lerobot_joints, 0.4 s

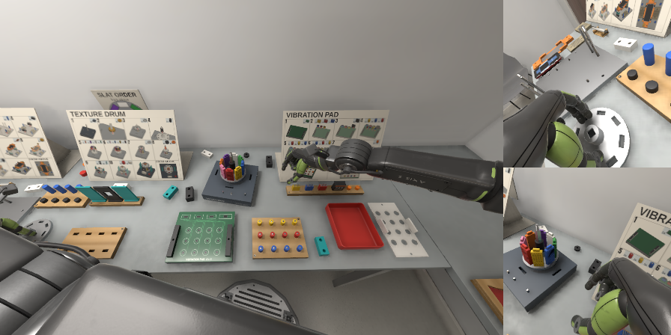R joints 92 38 -105 107 -111 35 -116, 479 -6 164, -17 38 -91, 91 42 0, 28, tips 15 17 124, 15 77 125, 6 43 74, -10 40 66, -21 39 59. L joints -20 104 -69 67 47 -2 145, 112 829 35, 11 1 -99, 9 -100 0, 50, tips 15 -14 124, 23 -79 125, 6 -79 125, -10 -40 66, -21 -39 59. Torso joints 443. Base. Camera 98 22 609, 64 16 -75, 25 -97 0
{"right_j1.pos": 91.9, "right_j2.pos": 37.7, "right_j3.pos": -104.8, "right_j4.pos": 106.7, "right_j5.pos": -110.9, "right_j6.pos": 35.1, "right_j7.pos": -116.2, "right_grip.pos": 29, "right_thumb_x.pos": 15.3, "right_thumb_y.pos": 17.0, "right_thumb_z.pos": 124.1, "right_index_x.pos": 14.8, "right_index_y.pos": 76.6, "right_index_z.pos": 125.5, "right_middle_x.pos": 6.0, "right_middle_y.pos": 43.3, "right_middle_z.pos": 74.0, "right_ring_x.pos": -10.0, "right_ring_y.pos": 40.0, "right_ring_z.pos": 65.9, "right_little_x.pos": -20.9, "right_little_y.pos": 38.7, "right_little_z.pos": 59.4, "left_j1.pos": -20.4, "left_j2.pos": 104.1, "left_j3.pos": -68.9, "left_j4.pos": 67.1, "left_j5.pos": 47.1, "left_j6.pos": -2.0, "left_j7.pos": 144.9, "left_grip.pos": 52, "left_thumb_x.pos": 15.0, "left_thumb_y.pos": -14.4, "left_thumb_z.pos": 124.2, "left_index_x.pos": 23.4, "left_index_y.pos": -79.0, "left_index_z.pos": 124.9, "left_middle_x.pos": 6.2, "left_middle_y.pos": -78.7, "left_middle_z.pos": 125.4, "left_ring_x.pos": -9.8, "left_ring_y.pos": -40.4, "left_ring_z.pos": 65.8, "left_little_x.pos": -21.0, "left_little_y.pos": -39.0, "left_little_z.pos": 59.2, "t1.pos": 442.6, "forward.pos": 0.0, "left.pos": 0.0, "turn_left.pos": 0.0}

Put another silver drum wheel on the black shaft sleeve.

{"right_j1.pos": 91.9, "right_j2.pos": 37.7, "right_j3.pos": -104.8, "right_j4.pos": 106.7, "right_j5.pos": -110.9, "right_j6.pos": 35.1, "right_j7.pos": -116.2, "right_grip.pos": 29, "right_thumb_x.pos": 15.2, "right_thumb_y.pos": 17.1, "right_thumb_z.pos": 124.1, "right_index_x.pos": 15.0, "right_index_y.pos": 76.3, "right_index_z.pos": 124.7, "right_middle_x.pos": 5.9, "right_middle_y.pos": 43.4, "right_middle_z.pos": 73.8, "right_ring_x.pos": -10.1, "right_ring_y.pos": 40.0, "right_ring_z.pos": 66.1, "right_little_x.pos": -20.7, "right_little_y.pos": 38.8, "right_little_z.pos": 59.4, "left_j1.pos": -21.1, "left_j2.pos": 103.5, "left_j3.pos": -67.9, "left_j4.pos": 66.7, "left_j5.pos": 47.2, "left_j6.pos": -2.3, "left_j7.pos": 144.7, "left_grip.pos": 47, "left_thumb_x.pos": 15.0, "left_thumb_y.pos": -17.3, "left_thumb_z.pos": 124.5, "left_index_x.pos": 24.4, "left_index_y.pos": -77.0, "left_index_z.pos": 125.1, "left_middle_x.pos": 6.2, "left_middle_y.pos": -77.6, "left_middle_z.pos": 125.0, "left_ring_x.pos": -9.8, "left_ring_y.pos": -40.2, "left_ring_z.pos": 66.6, "left_little_x.pos": -21.4, "left_little_y.pos": -39.7, "left_little_z.pos": 58.5, "t1.pos": 442.6, "forward.pos": 0.0, "left.pos": 0.0, "turn_left.pos": 0.0}
